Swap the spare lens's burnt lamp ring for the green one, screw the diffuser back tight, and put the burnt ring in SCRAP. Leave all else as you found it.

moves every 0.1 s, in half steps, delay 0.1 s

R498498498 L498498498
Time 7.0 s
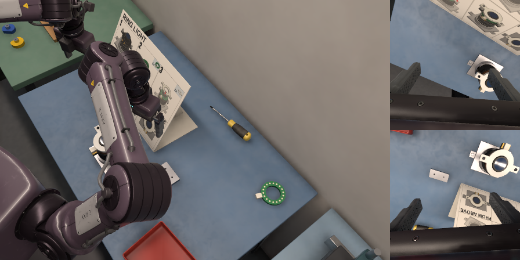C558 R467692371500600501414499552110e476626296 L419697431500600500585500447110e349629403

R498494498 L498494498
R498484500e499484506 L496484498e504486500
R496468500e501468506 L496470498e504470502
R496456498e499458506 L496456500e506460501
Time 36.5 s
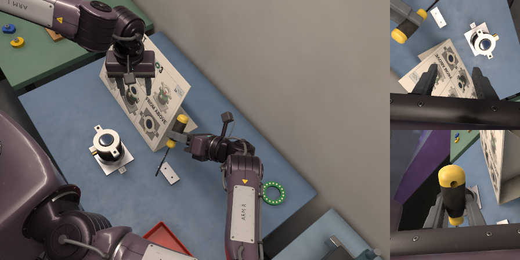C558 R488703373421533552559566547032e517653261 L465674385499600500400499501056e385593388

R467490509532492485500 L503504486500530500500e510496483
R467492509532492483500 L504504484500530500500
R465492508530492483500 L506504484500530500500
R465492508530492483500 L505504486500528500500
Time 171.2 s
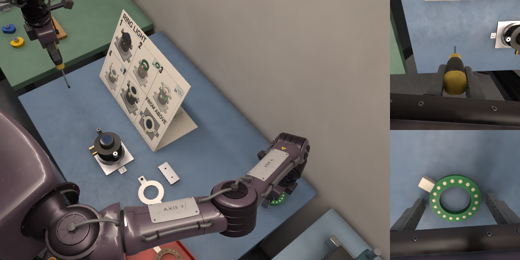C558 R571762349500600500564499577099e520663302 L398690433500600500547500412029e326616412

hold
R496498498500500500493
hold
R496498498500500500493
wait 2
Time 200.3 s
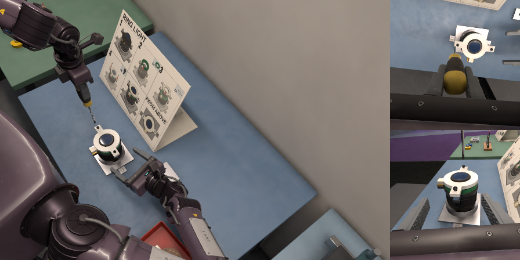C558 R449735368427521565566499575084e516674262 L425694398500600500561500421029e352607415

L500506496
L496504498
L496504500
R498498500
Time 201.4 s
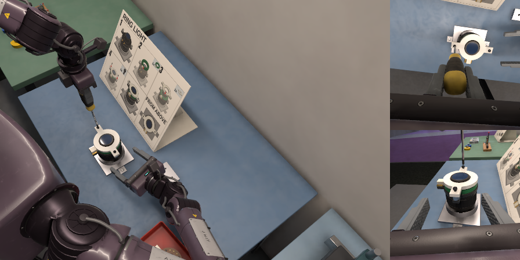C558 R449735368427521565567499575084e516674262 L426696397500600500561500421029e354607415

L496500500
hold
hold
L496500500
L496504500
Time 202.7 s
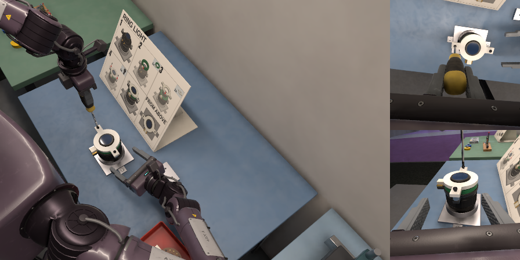C558 R449736368427521565567499575084e516674262 L426697397500600500562501421029e355608416

L498506500500546500500e502496496
L498506498500572498500
L498506498500594498500e501492492
R498498500 L498506500500604500500e504504504
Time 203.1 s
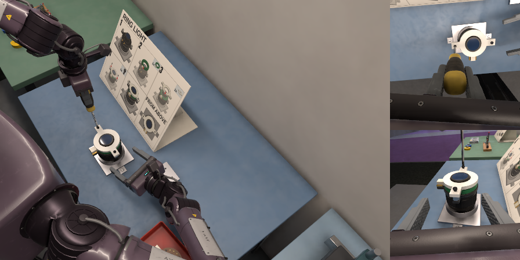C558 R449736368427521565567499575084e516674262 L426697397499600500534501406029e355607415

L498506500498604500500
L498506500498604500500
L496506500498604498500
L496506500500606498500e499506506
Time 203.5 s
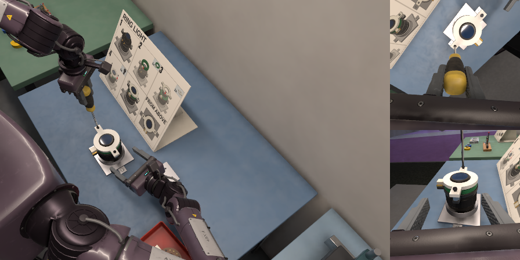C558 R449735368427521565567499575084e516674262 L426697397499600500458500409029e355607415

L496506500500606498500
L498504500500604500500
L498504498500604500500
L498504498500604500500e503504506
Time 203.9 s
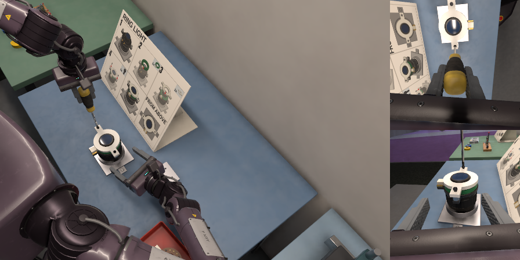C558 R449735368427521565567499575084e516674262 L426697398500600501403500475029e355606415

L496506498500606498500
L496506498498606500500
L498506498498606500500
L496506498498604500500e501508506
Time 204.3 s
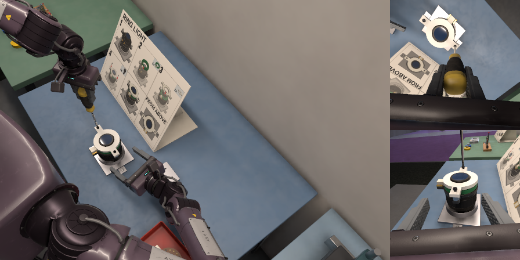C558 R449735368427521565567499575084e516674262 L426697398500600501409500542029e355606415

L496506498498604500500
L496506498498604500500
L496506498498606500500
L496506498498606500500e501508508
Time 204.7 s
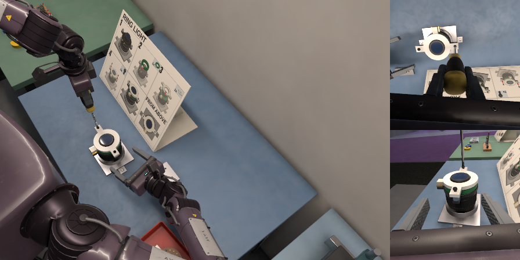C558 R449735368427521565567499575084e516674262 L426697397500600500465500594029e355606415

L496506498498604500500
L496506500498604500500
L496506500498602500500
L496506498500584500500
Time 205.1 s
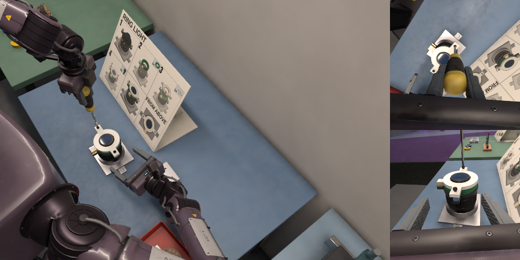C558 R449735368427521565567499575084e516674262 L426697397500600500542500591029e355606415

L496506498500560500500e505510513
L496506500500532500500
L498506500498512500500
hold
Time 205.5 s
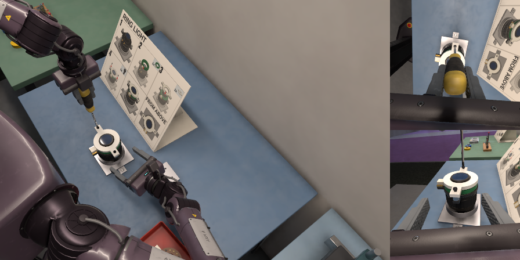C558 R449735368427521565567499575084e516674262 L426697397500600500578500563029e355607415

hold
L496502498
L494500499
L496494500
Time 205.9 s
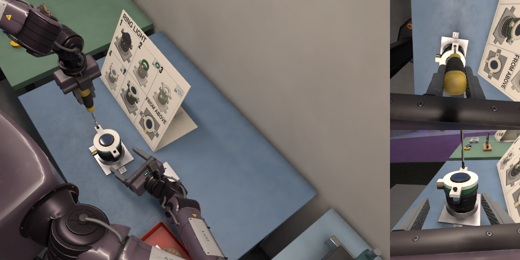C558 R449735368427521565567499575084e516674262 L426697397500600500579500562029e355607416

L496490498500498500500
L498492498500490500500
L498496498500478500500
L498498500500444500500
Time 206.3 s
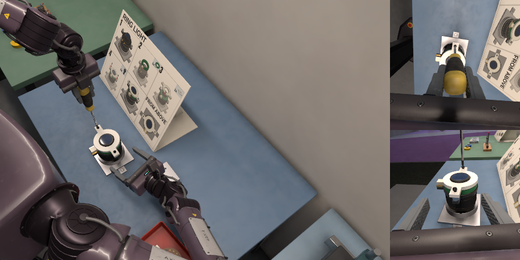C558 R449735368427521565567499575084e516674262 L426696397500600500577500564029e354607415

L498498500500410500500
L498498500500394500500
L498496500500392500500e503508506
L498498498500394500500
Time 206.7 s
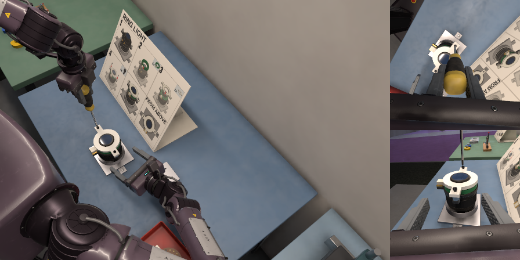C558 R449735368427521565567499575084e516674262 L426696397500600500528500596029e355610418

L496498498500392500500
L496498498500392500500e504504504
L498500500500392500500e501488492
L498500500502392500500
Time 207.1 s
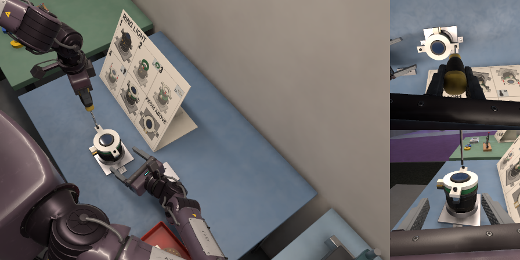C558 R449735368427521565567499575084e516674262 L426696397500600499449501586029e355611419

L498498498502392500500e504504504
L498498500500394500500
L498500500500392500500e500494496
L498500500500392500500e499488492
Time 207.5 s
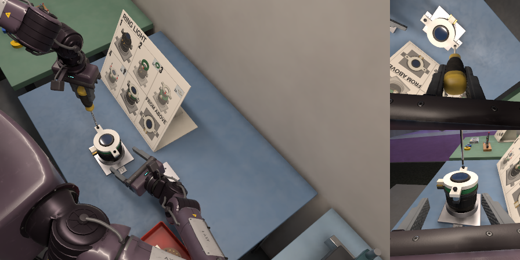C558 R449735368427521565567499575084e516674262 L426696397500600500402500522029e355611419

L498498498500392500500
L496498498500392500500e503508508
L498498500500392500500e500498500
L498498500500392500500e499492494
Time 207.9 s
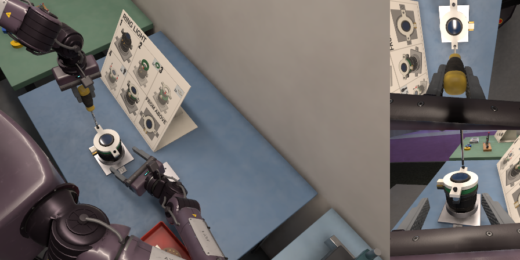C558 R449735368427521565567499575084e516674262 L426696397500600500418500443029e355611419

L496498498500394500500
L494498497500392500500e501506506
L496500500500392500500
L498500500500392500500e500498500
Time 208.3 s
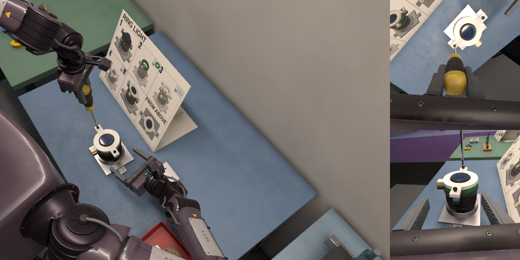C558 R449735368427521565567499575084e516674262 L425696397500600500495500400029e355611419

L498500500500396500500e497490492
L496498498500424500500
L496498498500456498500
L498502500500480498500
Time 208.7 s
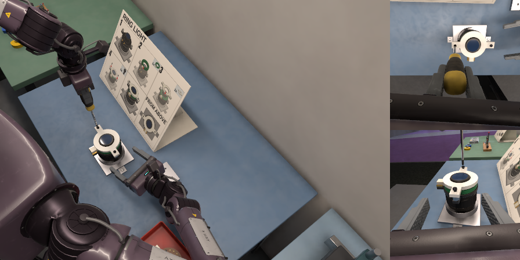C558 R449735368427521565567499575084e516674262 L425696397500600500557500418029e354611418

L500508500500494500500
L498510498
L498510498500500500500
hold
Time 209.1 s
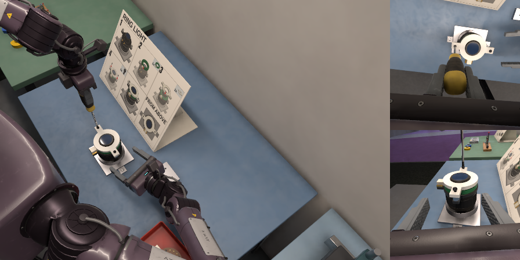C558 R449735368427521565567499575084e516674262 L426697397500600500561500421029e355611419

hold
hold
L498506500498522500500
L498506500498546500500e500494496
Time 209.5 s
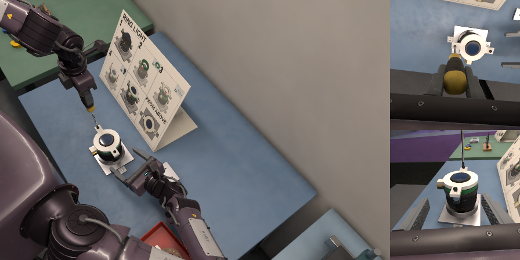C558 R449735368427521565567499575084e516674262 L426697397500600500560500420029e356611419

L496506498500574498500
L496506498500594498500
L498506498500604500500e501492494
L498506500500606500500
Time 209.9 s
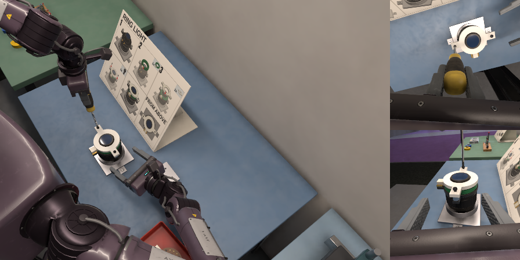C558 R449735368427521565567499575084e516674262 L426697397500600501506501400029e355609417

L496506498498606500500e499490492
L496506498500604500500
L496506498500606498500
L496506498498606500500
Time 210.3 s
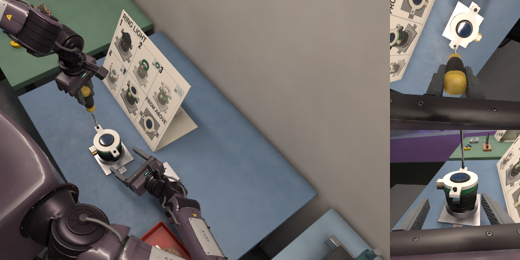C558 R449735368427521565567499575084e516674262 L426697397500600501433501425029e355607415

L498506500498604500500
L498506500498604500500
L498506498498606500500
L498504498500606498500
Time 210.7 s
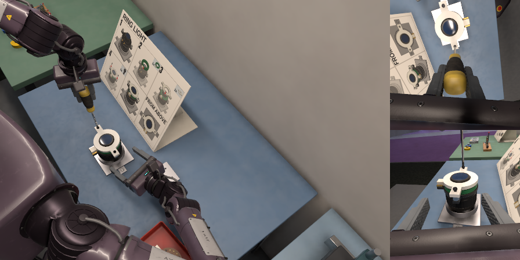C558 R449735368427521565567499575084e516674262 L426697398500600500401500484029e355606415

L496504498500606498500e501514512
L496504500498606498500
L496504500498606500500
L496504500498604500500
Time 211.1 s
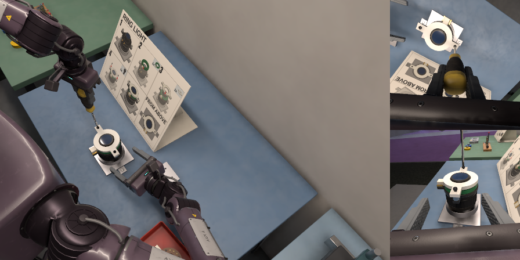C558 R449735368427521565567499575084e516674262 L426697398500600501420500559029e355607415

L496504498500604500500e503506506
L498506498500604500500
L498506498500606500500
L496504500498606500500
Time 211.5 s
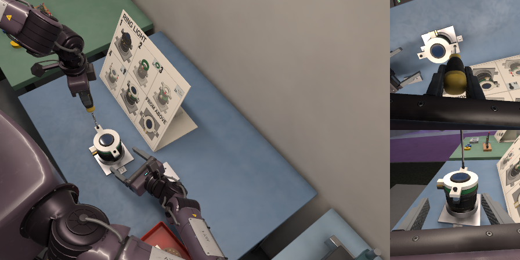C558 R449735368427521565567499575084e516674262 L426697397500600500484500599029e355607415

L496506500498606498500e500506504
L496506498498600498500
L496506500500584500500
L498504500500562500500
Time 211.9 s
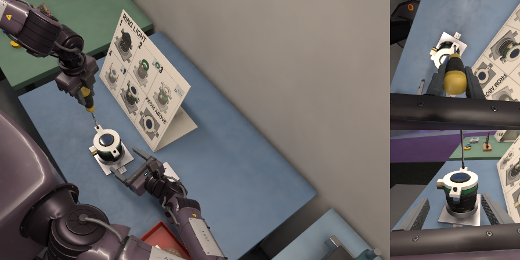C558 R449735368427521565567499575084e516674262 L426697397500600500558500582029e355606415

L498504500500532500500
hold
hold
L496502500500502498500
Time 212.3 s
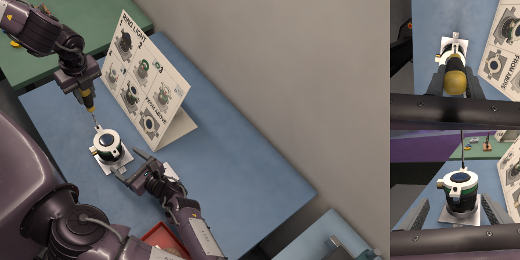C558 R449735368427521565567499575084e516674262 L426697397500600500578500562029e355606415

L496498500
L498492500
L498486500500500500500
L498490498500492500500
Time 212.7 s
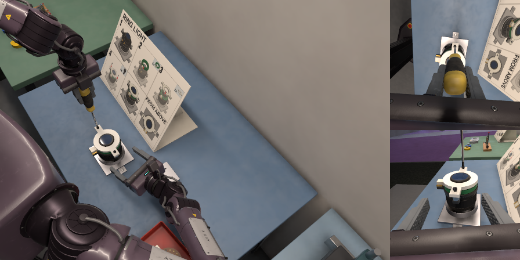C558 R449735368427521565567499575084e516674262 L426697397500600500579500562029e354606414

L496496496500476500500
L496498498500442500500
L498500500500410500500
L498500500500396500500e505510509
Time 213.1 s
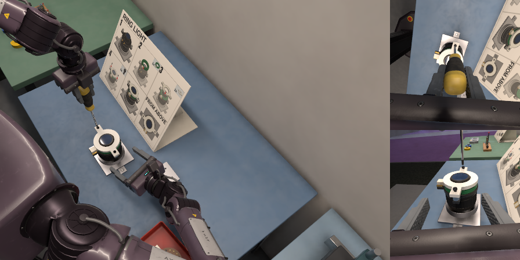C558 R449735368427521565567499575084e516674262 L426696397500600500563500578029e354607415

L496500500500392500500
L496498498500392498500
L496500500500392500500e505508509
L498500500500392500500
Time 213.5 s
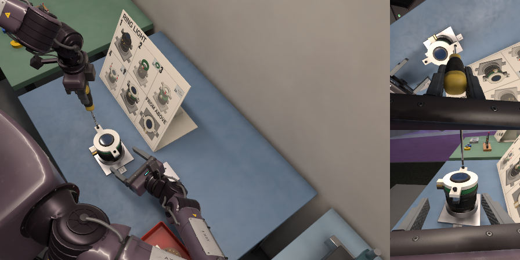C558 R449735368427521565567499575084e516674262 L426696397501600500487500599029e354610418

L498500500500394500500
L496500500500392500500e504506504
L496498498500392500500e501490490
L496496498500392500500
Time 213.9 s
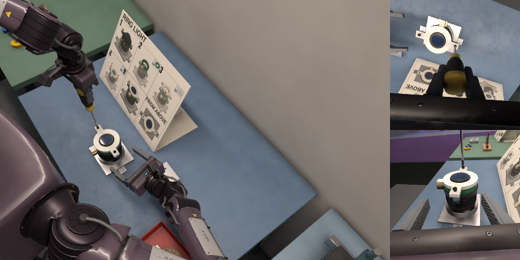C558 R449736368427521565567499575084e516674262 L426696398500600500419501558029e355611419

L496498498500392500500e504504502
L498500500500392500500
L498500500500394500500e505492494
L498498498500394500500e503490492
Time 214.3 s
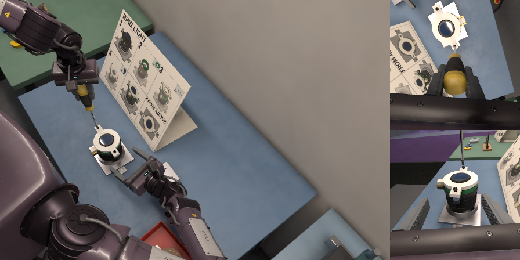C558 R449735368427521565567499575084e516674262 L426696398500600500404500471029e355610418

L498498498500392500500
L498500498500392500500e505508509
L500500500500392500500e502496498
L498498500500392500500e501490492
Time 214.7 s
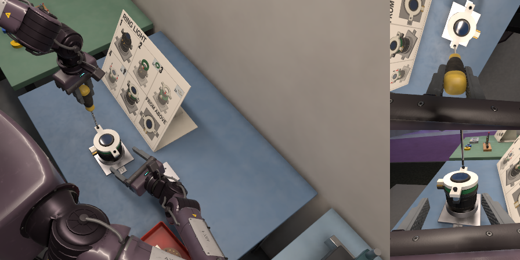C558 R449735368427521565567499575084e516674262 L426696397500600500447500415029e355611419

L498498500500392500500
L498498500500392500500e503506506
L498500500498398498500
L498500498500424498500
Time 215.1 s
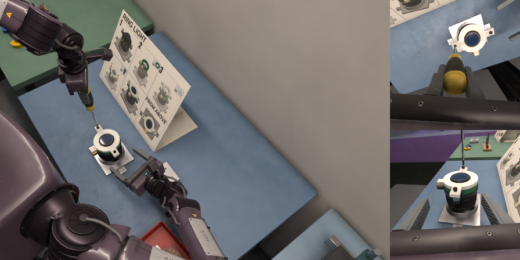C558 R449735368427521565567499575084e516674262 L426696397499600500526500403029e355611419

L496500498500454500500
L496502498500480500500
L498506498500494500500
L498508500
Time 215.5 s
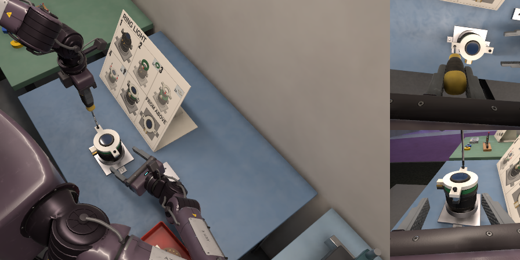C558 R449735368427521565567499575084e516674262 L426697397500600500561500421029e356613420

L496508500
L496506500
Le500498498
hold
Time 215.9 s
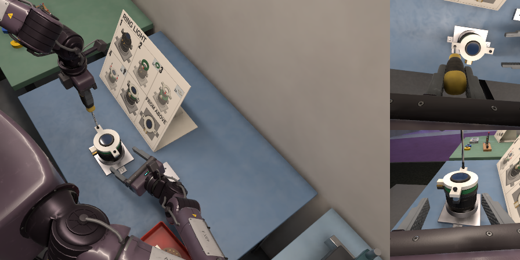C558 R449735368427521565567499575084e516674262 L426697397500600500562500421029e356613420

hold
L498506500500522500500
L498506500500548500500
L498506500500574498500e500494496
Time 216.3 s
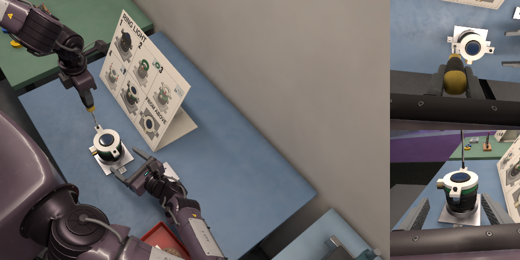C558 R449735368427521565567499575084e516674262 L426697397500600500557500418029e356612420

L498506500500594498500
L498506500500602498500
L498506500500604498500e501492492
L498506500500606498500
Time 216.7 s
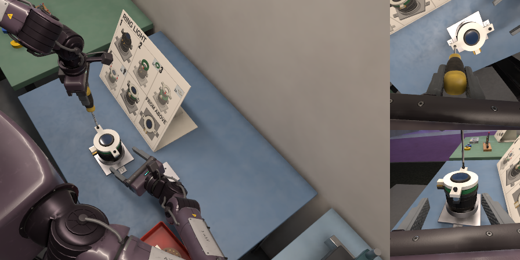C558 R449735368427521565567499575084e516674263 L426697397500600500496500400029e356611419

L498508498500606498500
L498508498500606498500e499492492
L498508500500604498500e499488488
L498508500500604498500e499492492
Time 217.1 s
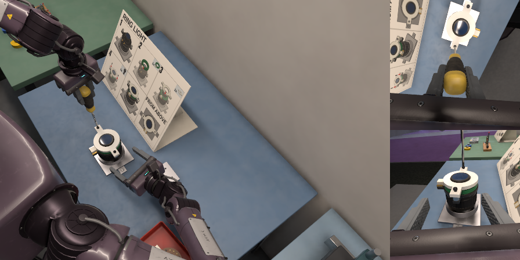C558 R449736368427521565567499575084e516674263 L426698398500600500426500432029e355608417

L498508500500606498500e501494492
L498506498500606498500e502504502
L498506498500606498500
L498506500500606498500
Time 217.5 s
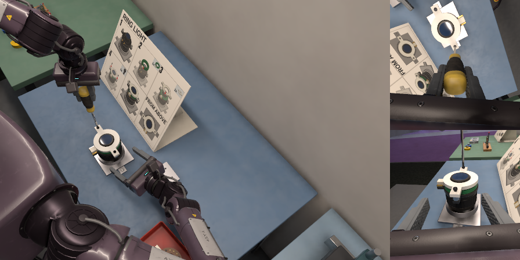C558 R449735368427521565567499575084e516674263 L426698398500600501400500504029e355606415

L496506500498604498500
L496506498500604498500e501508506
L496506498500606498500
L496506498500606500500
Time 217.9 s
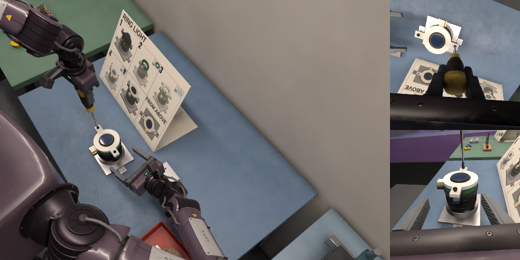C558 R449735368427521565567499575084e516674262 L426698397500600501432500573029e355606415

L496506500498604500500
L496506498498604500500e501508506
L496506498500606500500e505512511
L498506498500606500500
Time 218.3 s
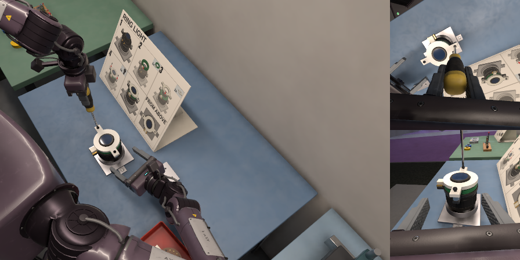C558 R449735368427521565567499575084e516674262 L426698397500600500504500600029e355606415

L498506500498602500500
L498506500498584500500
L496506500498560498500
L496506498498534498500
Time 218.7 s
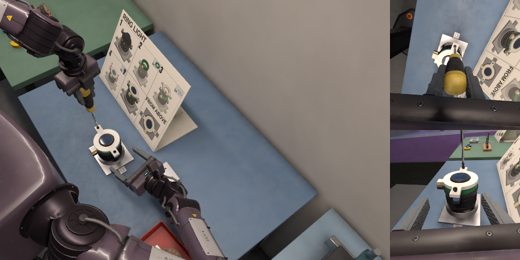C558 R449735368427521565567499575084e516674262 L426698397500600500572500569029e355606415

L498506498
hold
hold
L498502498
